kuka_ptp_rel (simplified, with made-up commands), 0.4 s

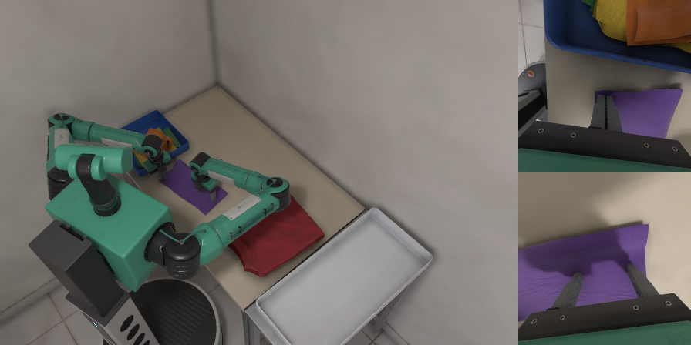R joints 81 17 -104 103 -102 76 96, 484 10 14, -1 0 -100, -14 -99 0, 75. L joints 67 55 -88 123 -111 83 -39, 451 230 26, 1 -1 -100, 95 -31 1, 2. Torso joints 642. Base. Camera -304 -755 1543, 52 33 -79, 53 -85 0

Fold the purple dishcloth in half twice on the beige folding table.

R: GRIP(74.6)
L: PTP_REL {A1 -1.39, A2 2.32, A3 -0.21, A4 2.91, A5 -4.68, A6 -2.97, A7 1.32}
L: GRIP(0.0)
